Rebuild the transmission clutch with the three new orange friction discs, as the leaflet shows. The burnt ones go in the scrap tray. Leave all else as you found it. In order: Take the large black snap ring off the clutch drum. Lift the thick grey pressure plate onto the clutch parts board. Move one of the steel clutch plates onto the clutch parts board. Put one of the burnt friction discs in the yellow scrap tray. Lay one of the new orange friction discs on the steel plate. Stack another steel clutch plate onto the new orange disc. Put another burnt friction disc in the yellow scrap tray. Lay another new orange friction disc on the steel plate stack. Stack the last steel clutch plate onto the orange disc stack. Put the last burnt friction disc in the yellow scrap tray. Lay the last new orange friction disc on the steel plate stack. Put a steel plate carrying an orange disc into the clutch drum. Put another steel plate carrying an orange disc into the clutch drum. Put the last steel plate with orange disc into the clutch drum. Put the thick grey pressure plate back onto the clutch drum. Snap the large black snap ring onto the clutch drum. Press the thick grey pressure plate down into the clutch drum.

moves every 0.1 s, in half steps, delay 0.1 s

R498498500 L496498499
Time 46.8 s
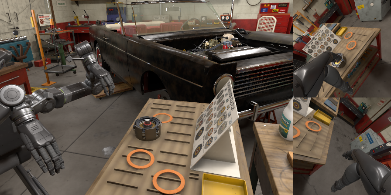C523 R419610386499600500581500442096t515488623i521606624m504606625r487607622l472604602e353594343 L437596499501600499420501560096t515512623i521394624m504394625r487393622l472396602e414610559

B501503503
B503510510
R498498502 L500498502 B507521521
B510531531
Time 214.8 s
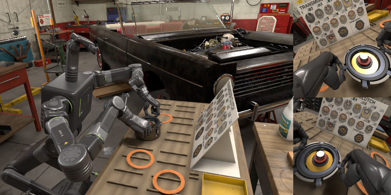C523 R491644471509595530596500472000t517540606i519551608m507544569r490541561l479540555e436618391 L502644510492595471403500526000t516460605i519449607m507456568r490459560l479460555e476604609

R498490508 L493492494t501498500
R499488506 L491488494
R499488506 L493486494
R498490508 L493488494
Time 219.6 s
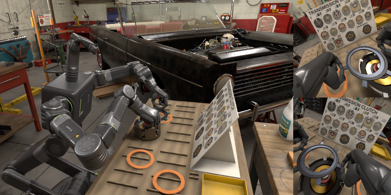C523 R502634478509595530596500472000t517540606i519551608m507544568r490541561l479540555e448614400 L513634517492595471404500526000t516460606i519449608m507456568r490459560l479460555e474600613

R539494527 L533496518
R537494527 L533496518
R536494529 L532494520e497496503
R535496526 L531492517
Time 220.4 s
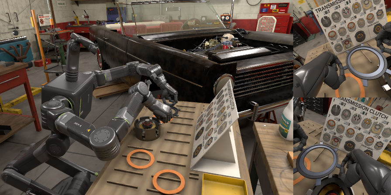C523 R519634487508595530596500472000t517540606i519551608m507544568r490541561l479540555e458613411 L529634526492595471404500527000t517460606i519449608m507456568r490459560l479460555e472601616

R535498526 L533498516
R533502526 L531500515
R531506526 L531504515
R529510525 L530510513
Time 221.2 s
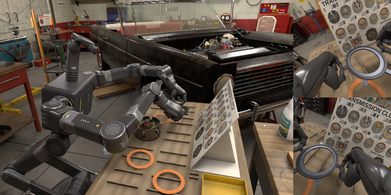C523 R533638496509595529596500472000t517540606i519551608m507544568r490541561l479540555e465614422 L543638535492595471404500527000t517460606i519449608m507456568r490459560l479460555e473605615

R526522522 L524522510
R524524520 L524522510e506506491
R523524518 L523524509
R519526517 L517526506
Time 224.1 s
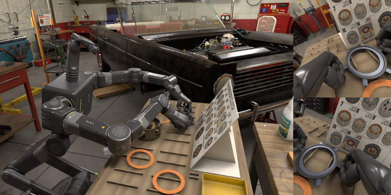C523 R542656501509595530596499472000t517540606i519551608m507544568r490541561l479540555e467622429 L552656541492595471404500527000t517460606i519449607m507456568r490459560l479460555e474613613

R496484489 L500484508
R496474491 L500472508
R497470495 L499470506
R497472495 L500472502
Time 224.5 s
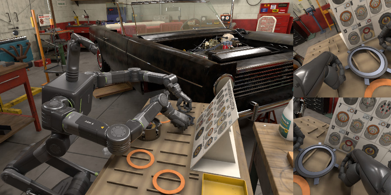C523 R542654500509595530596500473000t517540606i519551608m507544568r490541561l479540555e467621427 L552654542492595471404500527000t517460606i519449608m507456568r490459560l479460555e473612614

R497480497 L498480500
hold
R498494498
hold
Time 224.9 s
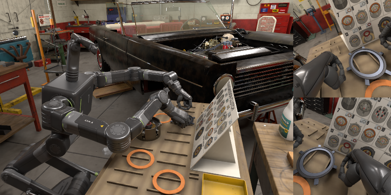C523 R541650499509595530596500473000t517540606i519551608m507544568r490541561l479540555e467619427 L552649543492595471404500527000t517460606i519449608m507456568r490459560l479460555e473610614

hold
R498498500
R498496500 L498496500
R495490497 L495488497
R489478493 L489476493
R480460489 L480458487e500478502
R471446483 L473446484
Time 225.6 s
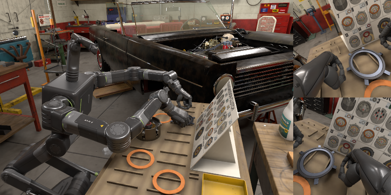C523 R541648499509595530596500473000t517540606i519551608m507544568r490541561l479540555e467618427 L552648542492595471404500527000t517460606i519449608m507456568r490459560l479460555e473610614

R459444474 L460444477
R448452468 L451452470
R433472460 L439468461
R424484456 L429480453
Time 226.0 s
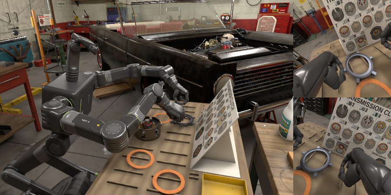C523 R533638494509595530596499472000t517540606i519551608m507544568r490541561l479540555e464613420 L545638538492595471404501527000t517460606i519449608m507456568r490459560l479460555e472605616

R419494453 L421492451
R419494453 L419494451e498488502
R419496453 L417496450
R416496454 L417496450
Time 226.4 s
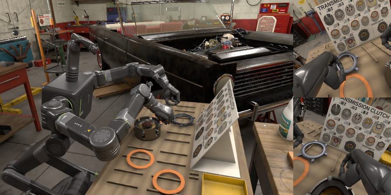C523 R518636485510595530596499472000t517540606i519551608m507544568r490541561l479540555e456613408 L530636529493595471404501527000t517460606i519449608m507456568r490459560l479460555e471603617

R416498454 L417500452
R420496457 L420500453500502500500
R425498458 L424500456
R431504462500502502500 L431504462e513492480
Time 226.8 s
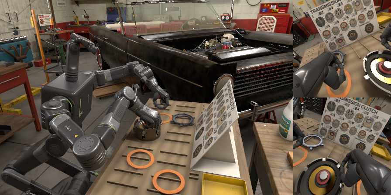C523 R501635476510595530596499472000t517540606i519551608m507544568r490541561l479540555e445613397 L513635519493595471404501527000t517460606i519449608m507456568r490459560l479460555e472601615

R447514470 L447512471
R467526482 L465524482
R485532494 L483532492
R494534501 L496534499
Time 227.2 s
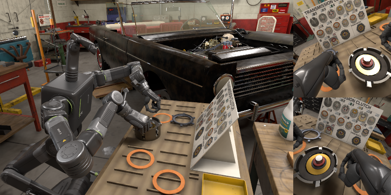C523 R490638470510595530596499471000t517540606i519551608m507544568r490541561l479540555e436614390 L502638513493595471404501527000t517460606i519449608m507456568r490459560l479460555e475601612

R498526502 L500526500
R498518502 L498516500
hold
hold
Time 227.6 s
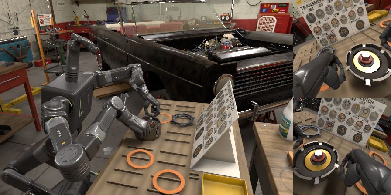C523 R490644470509595530596500472000t517540606i519551608m507544568r490541561l479540555e434617389 L502644512492595471404501528000t517460606i519449608m507456568r490459560l479460555e475604612

hold
R500500500 L498500500
R500502500 L496502499
R500504502 L495504497
R499506504 L495504497
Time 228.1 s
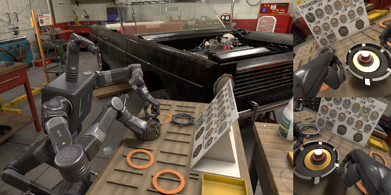C523 R490645469509595530596500472000t517540606i519551608m507544568r490541561l479540555e434617389 L502645512492595471404501528000t517460606i519449608m507456568r490459560l479460555e475605611

L495504495
R499502504 L497504495
R499500506 L497500495
R499498506 L497498495
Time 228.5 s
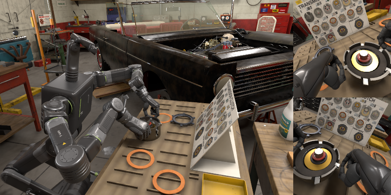C523 R490646470509595530596500472000t517540606i519551608m507544568r490541561l479540555e435618390 L501646511492595471404501528000t517460606i519449608m507456568r490459560l479460555e476606610

R499496506 L497498495
R501496506 L497498495
R501498506 L497498495
hold
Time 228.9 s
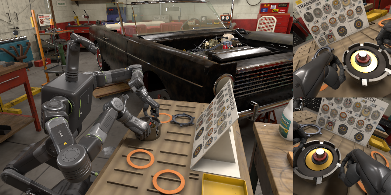C523 R490646471509595529596500471000t517539606i519550607m507544569r490541561l478540555e436618390 L501646510492595471404501527000t517460606i519450607m507456568r490459560l479460555e476606610

Li501502499
hold
Li500502499
hold
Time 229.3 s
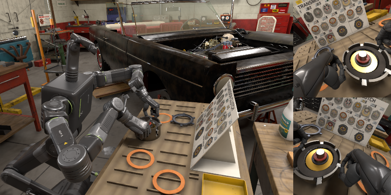C523 R490646471509595529596500471000t517540606i519550607m507544569r490541561l479540555e436618390 L501646510492595471404501527000t517460606i520450607m507456568r490459560l479459555e476606609

hold
R499498506
L497498497
R499496506 L495496495
R499496506 L495494495
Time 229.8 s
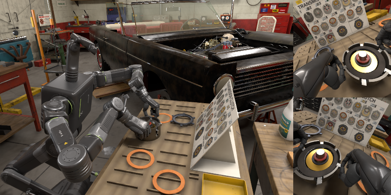C523 R490646471509595529596500471000t517540606i519550607m507544569r490541561l478540555e436618390 L501646510492595471404501527000t517460606i519450607m507456568r490459560l479459555e476606609

R501492506 L495494495
R501490506 L495492495
R499488504 L495490495
R499488504 L495488495
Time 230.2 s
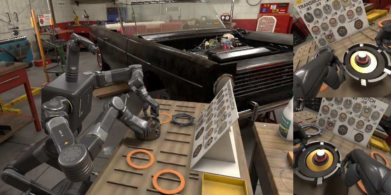C523 R490645471509595530596500471000t517540606i519550607m507544569r490541561l479540555e436618391 L501645510492595471404500527000t517460606i519450607m507456568r490459560l479459555e476605609

R499490504 L497488497
R499490504 L497488497
L497490497
R500492502 L497492497
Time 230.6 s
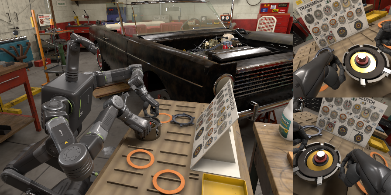C523 R490644471509595530596500471000t517540606i519550607m507544569r490541561l479540555e437617391 L501644509492595471404501527000t517460606i519450607m507456568r490459560l479459555e476604609

L497494497
R499494504
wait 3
L497494497
R499494504 L497492497
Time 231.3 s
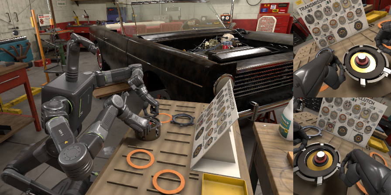C523 R490643471509595529596500471000t517540606i519550607m507544569r490541561l479540555e437617391 L500643509492595471404501527000t517460606i519450607m507456568r490459560l479459555e477604609

R499490504 L497490497
R499488504 L497488497
R499488504 L497486497e500488498
R499488504 L497486497
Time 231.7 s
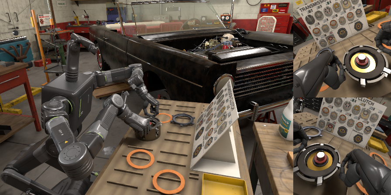C523 R490642471509595530596500471000t517540606i519550607m507544569r490541561l479540555e437616391 L500642509492595471404500527000t517460606i519450607m507456568r490459560l479459555e477604609

R499484504499500496500 L497484497498502498500
R497484505 L497484497
R497482505499498496500 L497482497499500496500
R497482505499498496500 L497480497497500493500
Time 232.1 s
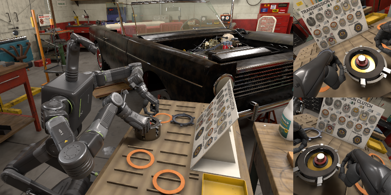C523 R490640471511595529596498471000t517540606i519550607m507544569r490541561l479540555e437615391 L500640509493595471404501528000t517460606i519450607m507456568r490459560l479459555e476602609

R499480504497500493500 L497480497497500493500
R499480506497500493500 L497480497497500495500
R499482506499500494500 L497482497497500495500
R499484504499500496500 L497484497497502493500
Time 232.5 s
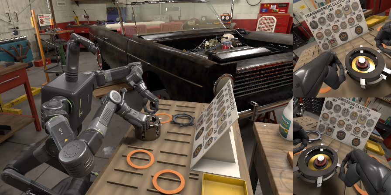C523 R490637471514595528596494471000t517540606i519550607m507544569r490541561l479540555e438614391 L501636509497595470404505527000t517460606i519450607m507456568r490459560l479459555e476601609

R499486504499500496500 L497486497
L497490497
R499494506
hold
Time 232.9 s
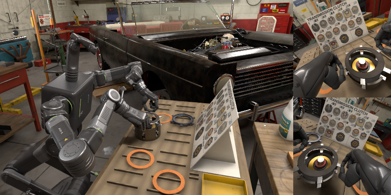C523 R490634471516595528595492471000t517540606i519550607m507544569r490541561l479540555e438613391 L501635509499595469404508528000t517460606i519450607m507456568r490459560l479459555e476600610

hold
R502496502 L499494496
R506496501 L503494495
R513496499 L512494492
R519498496 L518496492
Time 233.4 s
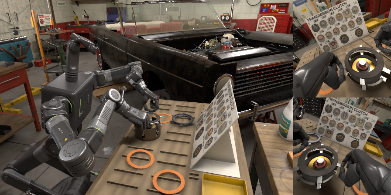C523 R491634471516595528595492471000t517540606i519550607m507544569r490541561l479540555e438613391 L502634509499595469404508528000t517460606i519450607m507456568r490459560l479459555e476600609

R528498494 L525496489
R532498493 L529496488
R534496494 L532496487
R537496492 L534494485e508494483
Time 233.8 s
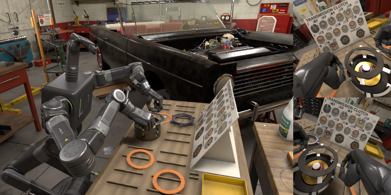C523 R496634470516595528595492471000t517540606i519550607m507544569r490541561l479540555e438613391 L506634507499595469404508528000t517460606i519450607m507456568r490459560l479459555e477601607

R537496492 L534496485
R535498490 L534496487
R535498492 L534498487
R535498492 L536496488
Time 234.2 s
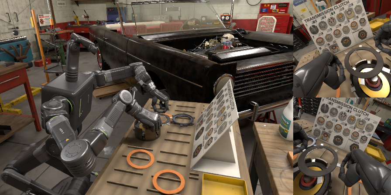C523 R505634467516595528596492471000t517540606i519550607m507544569r490541561l479540555e439614392 L515634505499595469404508528000t517460606i519450607m507456568r490459560l479459555e478600604

R535500490 L536498488
R535502490 L536498488
R537504490 L536500488
R537504492 L535500490
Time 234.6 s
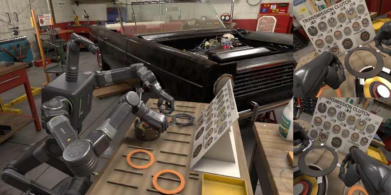C523 R512635464516595528596492472000t517540606i519550607m507544569r490541561l479540555e440614393 L522635502499595469404508528000t517460606i519450607m507456568r490459560l479459555e480601601

R537504492 L535502490
R535504492 L536502488
R535504492 L536502488e508498475
R533506491 L532504487
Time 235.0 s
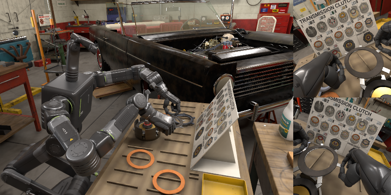C523 R520636462516595528596492471000t517540606i519550607m507544569r490541561l479540555e442615394 L530636500499595469404508528000t517460606i519450607m507456568r490459560l479459555e482602597

R528508494 L527506488
R522512495 L521514490
R515516497 L514516493
R508520500 L507522495
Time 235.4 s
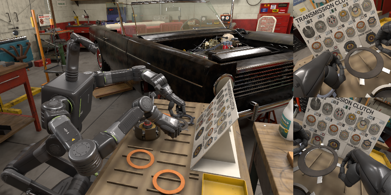C523 R526639460516595528596492471000t517540606i519550607m507544569r490541561l479540555e443616396 L536639498499595469404508528000t517460606i519450607m507456568r490459560l479459555e483603593

R502524502 L502524498
R499528504 L498526500
R497528503 L498528500
R497530503 L498530500
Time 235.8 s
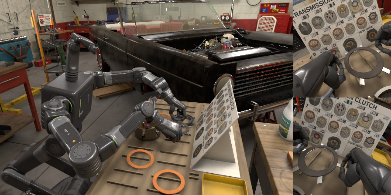C523 R527644460516595528595492471000t517540606i519550607m507544569r490541561l479540555e443619396 L537644498499595469404508528000t517460606i519450607m507456568r490459560l479459555e483606592

R497530503 L498528498
R499528504 L496526499
R497524503 L494522499
R497518503 L494518499
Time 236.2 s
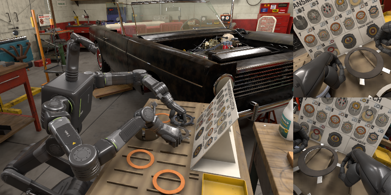C523 R527651460516595528595492471000t517540606i519550607m507544569r490541561l479540555e442621396 L537651497499595469404508528000t517460606i519450607m507456568r490459560l479459555e483610592

R495512503 L496512499e501502496
L498506500
R497502503 L498500500
hold
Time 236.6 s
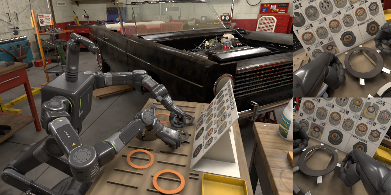C523 R527654460516595528595492471000t517540606i519550607m507544569r490541561l479540555e441623395 L537653497499595469404508528000t517460606i519450607m507456568r490459560l479459555e483611592

hold
L498496500
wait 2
R497498503
L496498499
R497502505 L496500501
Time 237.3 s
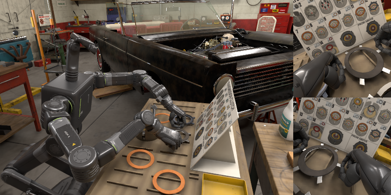C523 R527654460516595528595492471000t517540606i519550607m507544569r490541561l479540555e441623395 L537654497499595469404508528000t517460606i519450607m507456568r490459560l479459555e483611592

R497502505 L496500501
R497504505 L498500500
R499502504 L498500500
hold
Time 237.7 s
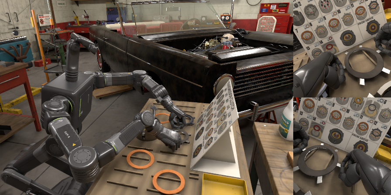C523 R527655460516595528595492471000t517540606i519550607m507544569r490541561l479540555e441623395 L537655498499595469404508528000t517460606i519450607m507456568r490459560l479459555e483611592

R499498504
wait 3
R497498503
L498498502
hold
R498498502 L498500502
hold
L497500503
R498498500
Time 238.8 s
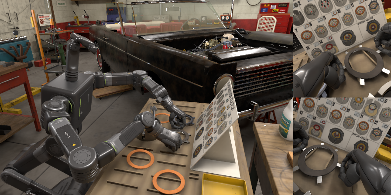C523 R527656460516595528595492471000t517540606i519550607m507544569r490541561l479540555e441624395 L537655498499595469404508528000t517460606i519450607m507456568r490459560l479459555e483612592

hold
R496498499 L499500504
R496498499
L499500506
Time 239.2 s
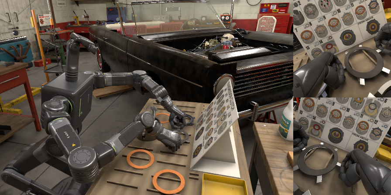C523 R526656460516595528596492471000t517540606i519550607m507544569r490541561l479540555e441624395 L537655498499595469404508528000t517460606i519450607m507456568r490459560l479459555e483612592

R498498500 L501498506
R498496498 L501498506
L501498506
R498496500
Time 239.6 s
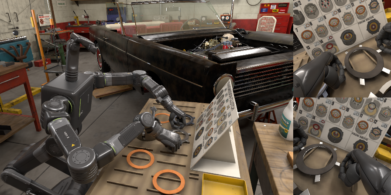C523 R526656459516595528595492471000t517540606i519550607m507544569r490541561l479540555e440624395 L537655498499595469404508528000t517460606i519450607m507456568r490459560l479459555e483612593

R498498500 L499500506
hold
R500498500
R498498500
hold
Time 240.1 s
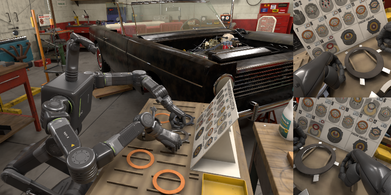C523 R526656459516595528595492471000t517540606i519550607m507544569r490541561l479540555e440624395 L537655499499595469404508528000t517460606i519450607m507456568r490459560l479459555e483612593

hold
R500496502
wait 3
R498494502 L497498503
R498488502
R499480504 L498496502
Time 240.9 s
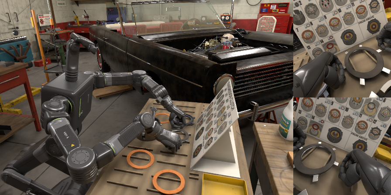C523 R526656458516595528595492471000t517540606i519550607m507544569r490541561l479540555e440624395 L537655499499595469404508528000t517460606i519450607m507456568r490459560l479459555e483612593

R501476504 L498494500
R506480508500498500500 L498494498500500500500
R512486511500498502500 L498494498500500498500
R517492516501498504500 L498494498502500498500
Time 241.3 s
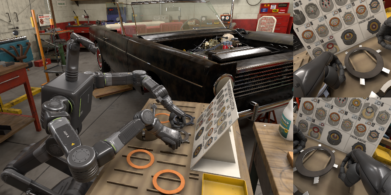C523 R527652459516595528596492472000t517540606i519550607m507544569r490541561l479540555e441622395 L537655499499595470404508528000t517460606i519450607m507456568r490459560l479459555e483611593

R520496519501498504500 L496494499502500498500
R522498519501498504500 L496496499502500498500
R523498518499498504500 L497498497502500498500
R523496518501500504500 L498498498504500499500
